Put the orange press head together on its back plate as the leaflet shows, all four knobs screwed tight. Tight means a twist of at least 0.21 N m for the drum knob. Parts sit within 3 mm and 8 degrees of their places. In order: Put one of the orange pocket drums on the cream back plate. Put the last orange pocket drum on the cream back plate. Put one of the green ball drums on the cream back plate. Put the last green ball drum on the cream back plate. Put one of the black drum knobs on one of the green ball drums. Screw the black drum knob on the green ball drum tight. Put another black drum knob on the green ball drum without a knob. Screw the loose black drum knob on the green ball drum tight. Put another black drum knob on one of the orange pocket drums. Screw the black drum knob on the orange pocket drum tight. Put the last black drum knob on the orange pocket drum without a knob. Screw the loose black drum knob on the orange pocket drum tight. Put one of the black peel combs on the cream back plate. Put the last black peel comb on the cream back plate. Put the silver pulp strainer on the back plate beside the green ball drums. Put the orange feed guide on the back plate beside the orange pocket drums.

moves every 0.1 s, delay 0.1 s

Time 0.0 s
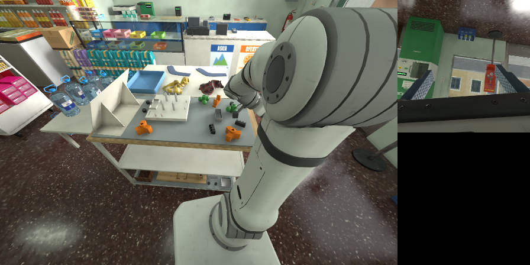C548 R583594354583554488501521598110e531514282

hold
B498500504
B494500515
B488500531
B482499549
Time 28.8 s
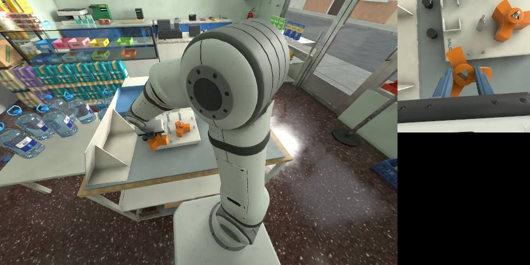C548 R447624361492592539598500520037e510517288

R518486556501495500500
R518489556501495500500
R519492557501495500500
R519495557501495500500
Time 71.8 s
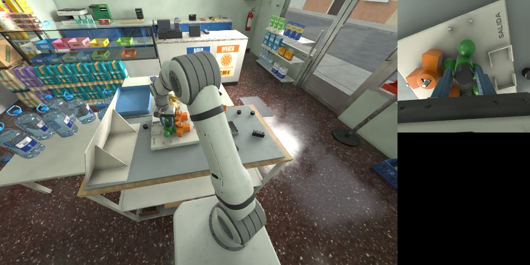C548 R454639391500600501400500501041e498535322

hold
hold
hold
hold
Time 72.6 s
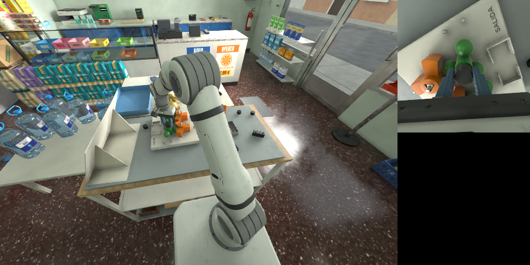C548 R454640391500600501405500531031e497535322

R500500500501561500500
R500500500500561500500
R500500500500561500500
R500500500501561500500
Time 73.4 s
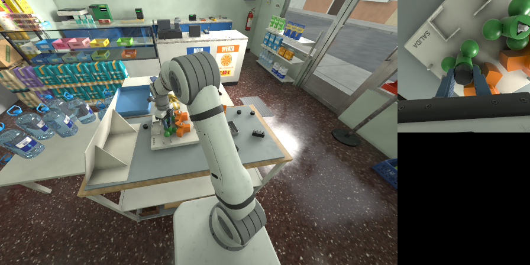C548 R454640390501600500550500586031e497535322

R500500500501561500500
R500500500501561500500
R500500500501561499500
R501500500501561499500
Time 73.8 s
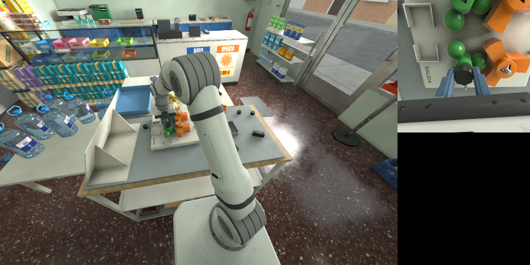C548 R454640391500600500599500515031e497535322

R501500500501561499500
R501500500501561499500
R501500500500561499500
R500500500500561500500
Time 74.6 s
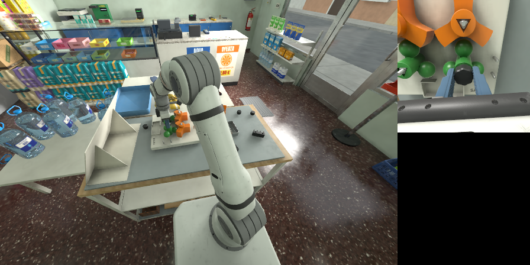C548 R454640391500600501527501404031e497535322

hold
R500500500500500500515
R500500500500500500510
hold
hold
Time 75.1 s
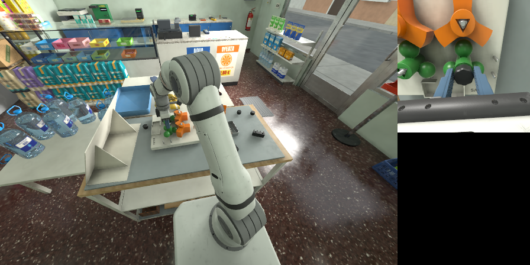C548 R454640391500600501527501404040e497535322

hold
hold
R500499499500487500500
R501499499500463500500
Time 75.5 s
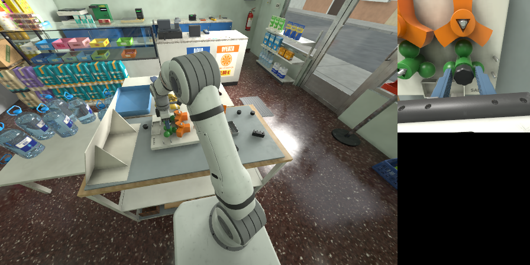C548 R454640391500600501528501404041e497535322

R501499500500446500500
R500500500500440500500
R500500500500439499500
R500500500500439499500
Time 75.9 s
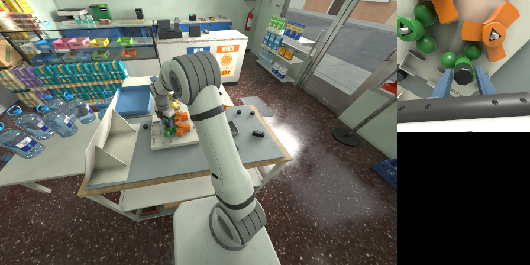C548 R454640390500600501587501451041e498534322

R500500500499439500500
R500500500499439500500
R500500500500440500500
R500499500500440500500
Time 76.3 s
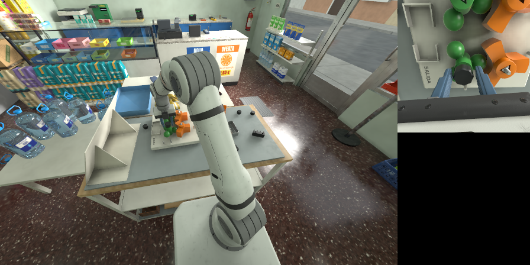C548 R454640390500600501593499537041e498535322

R500499499500439499500
R500500500500439499500
R500500500500439500500
R500500500499439500500
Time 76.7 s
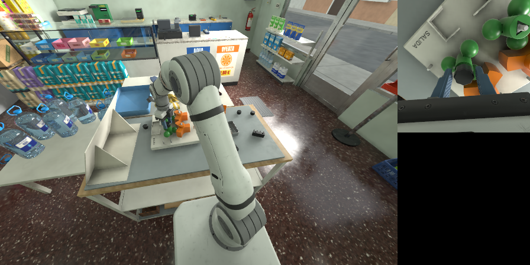C548 R454640391501600501530499595041e497535322

R501500500499452500500
R500500500500474500500
R500500500500491500477
hold
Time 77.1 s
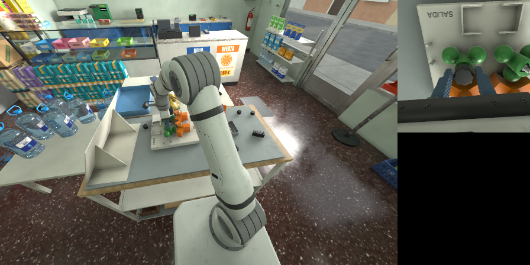C548 R454640391500600501474499597041e498535322

hold
hold
hold
hold
R500499500501513500500
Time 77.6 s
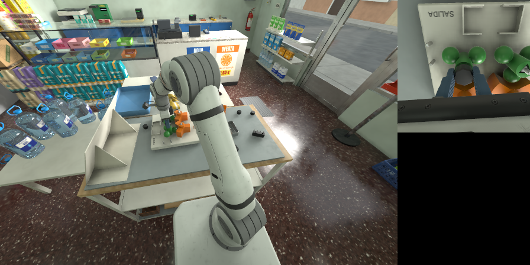C548 R454640391500600501474500596031e497535322

R500499500501537500500
R500500500501554500500
R500500500501560500500
R500500500501561500500
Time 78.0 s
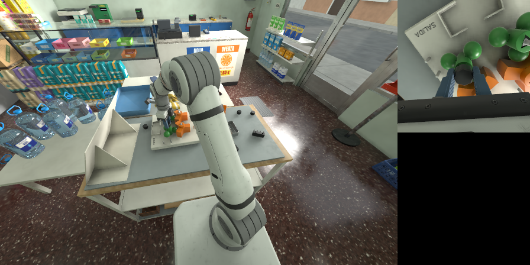C548 R454640390500600500529499596031e497535322

R500500500501561500500
R500500500501561500500
R500500500501561500500
R500500500501561499500
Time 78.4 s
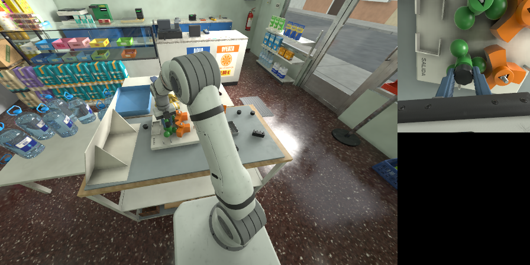C548 R454640390500600500593500537031e497535322

R500500500501561499500
R501500500501561499500
R501500500500561499500
R501500500500561500500
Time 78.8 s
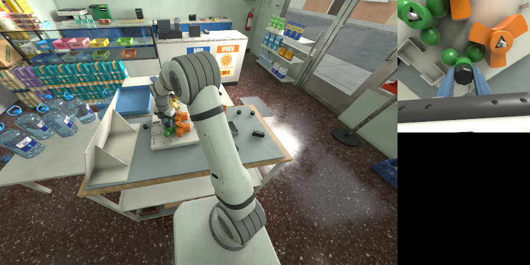C548 R454640391500600501587501451031e498535322

R501500500500561500500
R501500500500561500500
R501500500500561500500
R501500500500558500500
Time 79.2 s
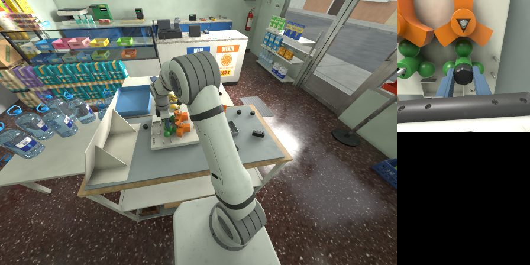C548 R454640391500600501517501401031e498535322

R501500500500554500500
R501500500500541500500
R501500500500520500500
R500500500500506500500
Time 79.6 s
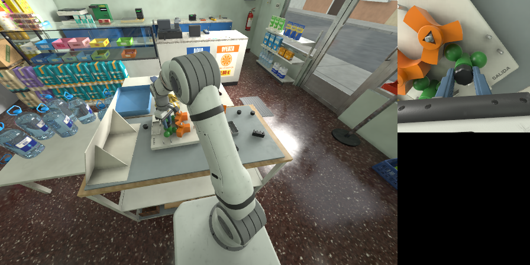C548 R454640391500600501452501412031e497535322

R500500500
hold
R500500500500501500514
R500500500500501500511
hold
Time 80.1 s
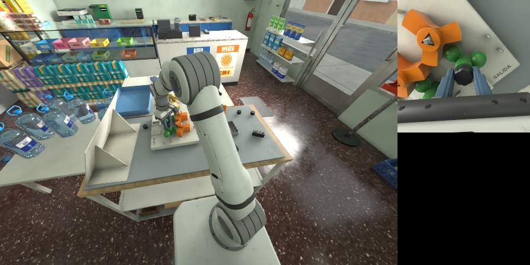C548 R454640390500600501451501413037e497535322

hold
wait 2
R499484500500497500500
R496470501500493500509
R486470506500480500500
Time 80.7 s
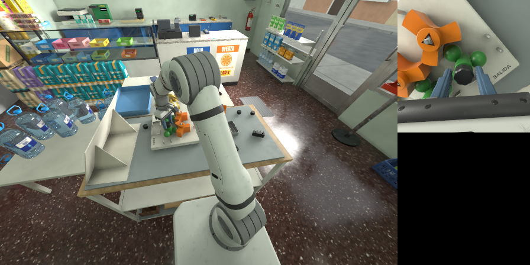C548 R454638390500600500452501413042e498534321

R475481510500467500500
R470491513500461500500
R472496512500460500500
R475499511500460500500
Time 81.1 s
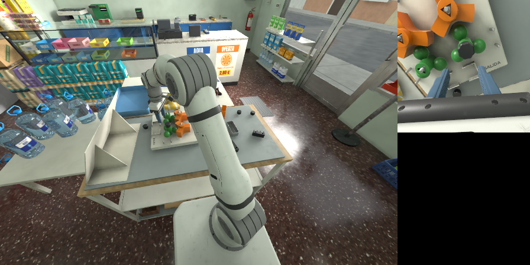C548 R446629394500600501490501400051e495536322

R476501510500459500500
R477502509500459500500
R479502509500459500500
R479503509500460501500
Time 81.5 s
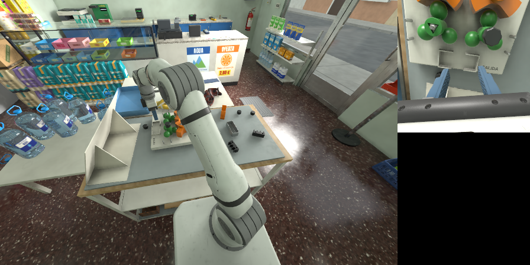C548 R435629399500600501548501412051e488543327

R479505509499460500500
R480506509500459500500
R480507509500459500500
R480507508500460501500
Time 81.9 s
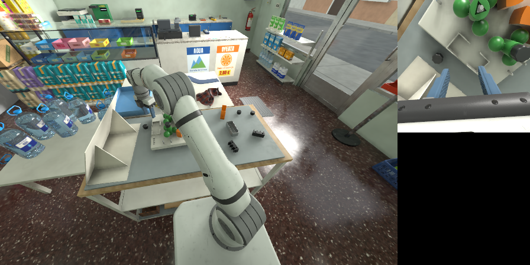C548 R427631403501600500589500455051e482551331

R480509508500460500500
R481511508500459500500
R481513508500459500500
R482516508500460501500
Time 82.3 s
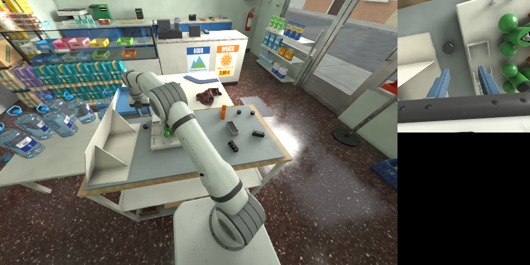C548 R418634406501600501599499512051e476560335

R483519508500460500500
R484523507500459500500
R486527505500460500500
R491528504500466501500
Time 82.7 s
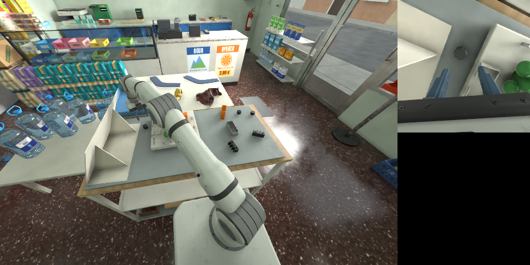C548 R411642410500600500575499566051e471572339

R495525503500474501500
R499515501500486500500
R500506500500495500500
hold
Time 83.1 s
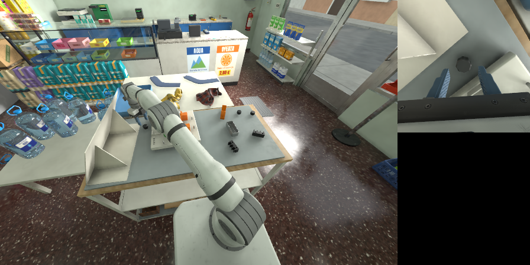C548 R408653411500600500545500589051e469580341

R500499500
hold
R500502499
R501513499
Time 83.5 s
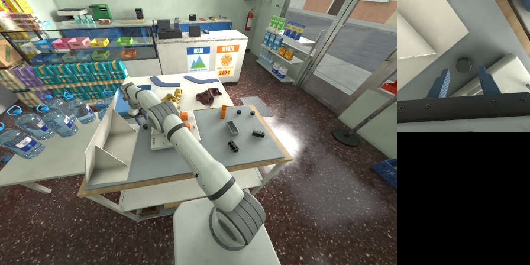C548 R408653411500600500544500590051e469580341

R501525499500499500500
R501529500
R500525500
R500514500
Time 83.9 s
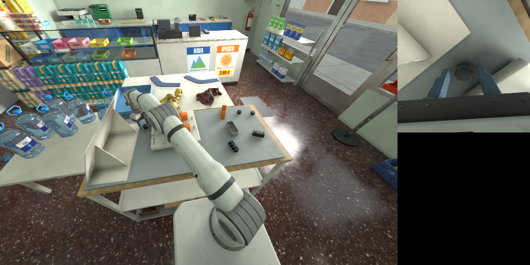C548 R408662411500600500543500590051e468582342

hold
hold
hold
R500500500501500500466
hold
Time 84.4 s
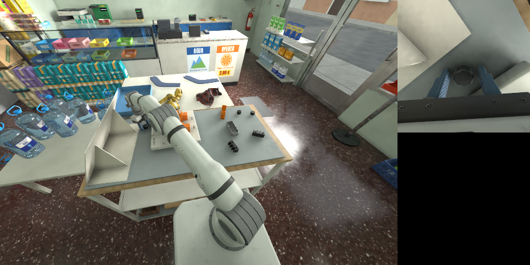C548 R408665411500600500543500590051e468584342

R500500499500500500500
hold
hold
hold
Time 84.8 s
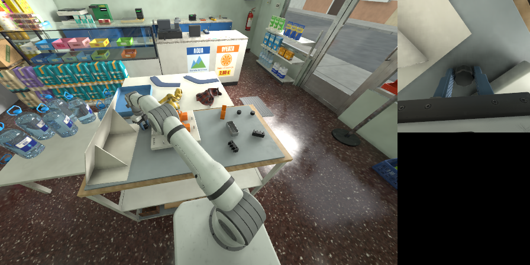C548 R408665410500600501543499590032e468583342

R501496500500499500500
R501481500500495500500
R503464501500489500500
R509450502500479500500
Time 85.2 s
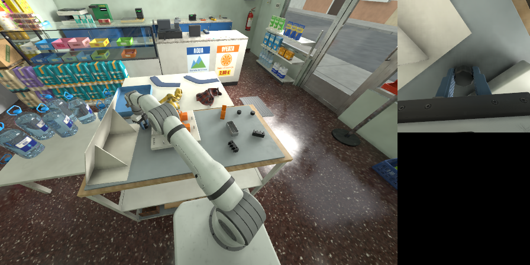C548 R409662410500600501541500591031e468582342

R518446503500470500500
R527450505500464500500
R534459506500462500500
R540468508500461500500
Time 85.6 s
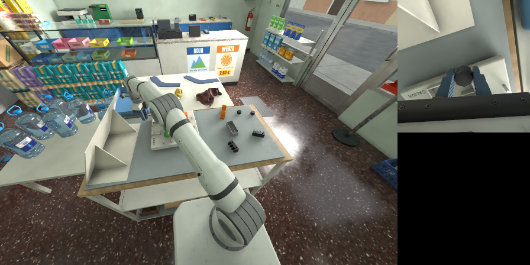C548 R415641412500600501502499600031e474570340

R545476509500461499500
R552485510500462499500
R554494511500465500500
R546505509500472500500
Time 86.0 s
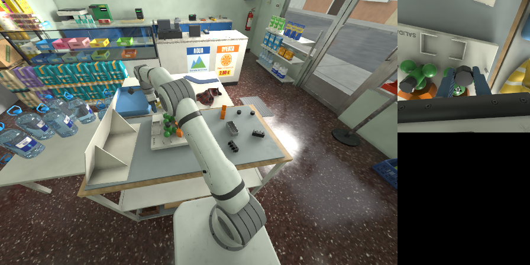C548 R434631416500600501448499585031e485556339

R532512506500481499500
R516511503500491499500
R505504501500497500500
hold
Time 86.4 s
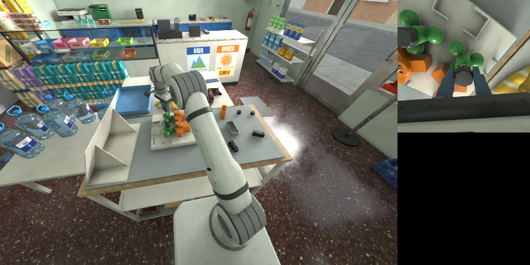C548 R449634418500600501425500566031e492552339

hold
hold
R500502500
R500504500500500499500
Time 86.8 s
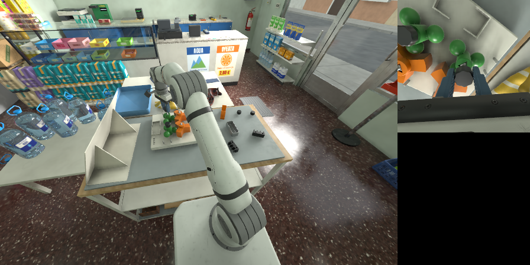C548 R449634418500600501425499566031e492552339

R500506500
R500506500
R500505499
R500505500
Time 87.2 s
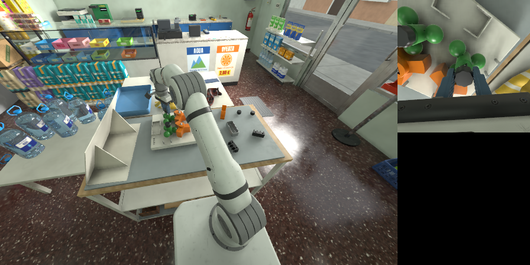C548 R449637418501600501425500566031e492553340

R500506500
R501506500
hold
R500501500
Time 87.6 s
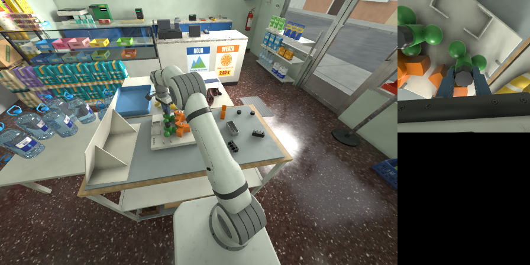C548 R449639418501600501425500566031e492553340

hold
hold
R500500500500524500500
R500500500500549500500
R500500500501560500500
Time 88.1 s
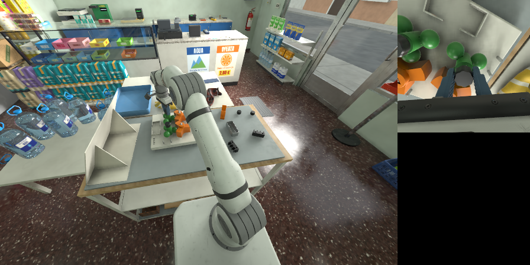C548 R449639418501600501442500582031e492554340

R500500500501561500500
R500500500500561500500
R500499500500560500500
R500500500500560500500
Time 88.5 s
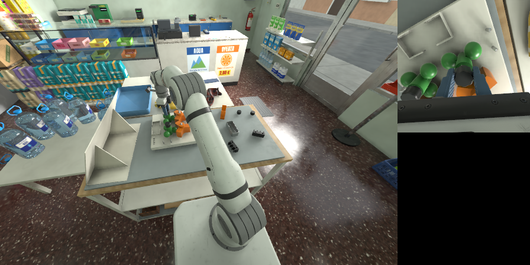C548 R449639419501600501527499596031e492554340

R500500499500561500500
R501500499500561500500
R500500499500561500500
R500499499501561500500
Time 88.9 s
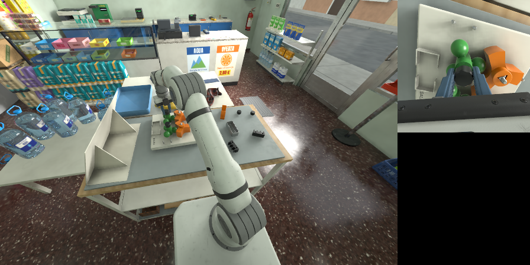C548 R449639418501600501592499540031e492554340

R500499499500561500500
R500499499500561500500
R500500499500561500500
R499500499501560500500
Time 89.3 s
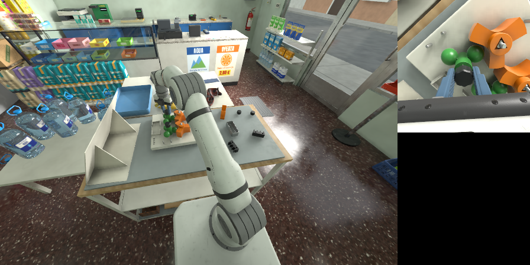C548 R449639419501600501589500454031e492554340

R499500499501560500500
R499500499500561500500
R499500499500561500500
R499500499501561500500
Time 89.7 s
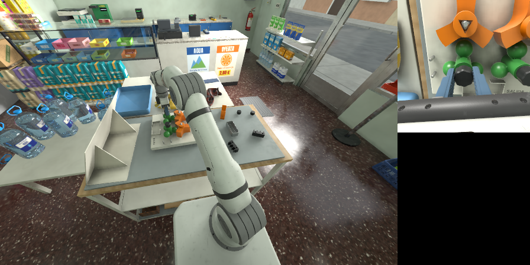C548 R449639418501600500520500402031e491554340

R499500499501560500500
R499499500501556501500
R498499500501548501500
R498499500501530500500
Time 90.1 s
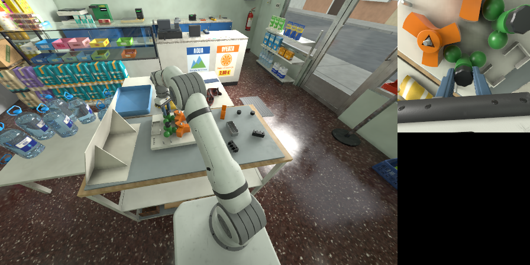C548 R449639418501600500441501420031e492554340

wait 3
R500500500500500500500
hold
hold
R500500500500499500500
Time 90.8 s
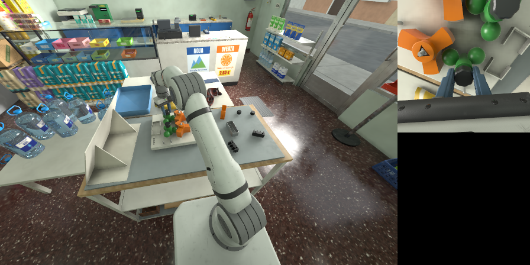C548 R449640418501600500427501432031e492554340

R500500500500500500514
R500500500500500500510
hold
hold
hold
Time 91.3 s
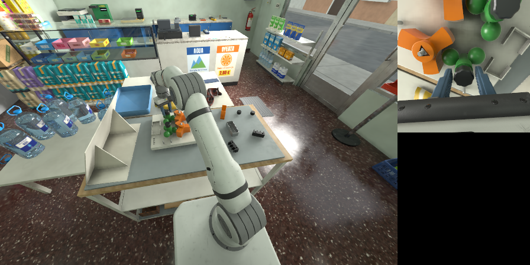C548 R449640418501600500427501431041e492554340

hold
R500499500501491500500
R499499500501468500500
R499499500500448500500
R499499500499440500500
